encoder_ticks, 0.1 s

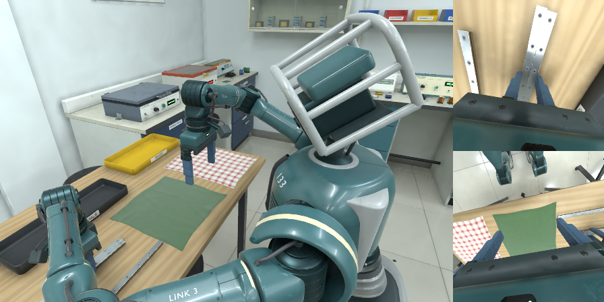R joints 111 12 -75 96 -67 106 -90, 352 13 202, 0 0 -100, 0 100 0, 110. L joints 86 46 -81 80 87 -95 -60, 540 283 19, 1 -2 -100, 100 -8 1, 30. Torso joints 254. Base. Camera 29 546 578, 37 -81 -46, -91 -42 0
3308,2184,1192,3145,1288,3248,1028,110,3030,2569,1127,2961,3038,969,1360,30,254,0,0,2048

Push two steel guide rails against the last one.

3308,2184,1192,3145,1288,3249,1028,110,3030,2569,1127,2961,3038,969,1360,0,254,0,0,2048
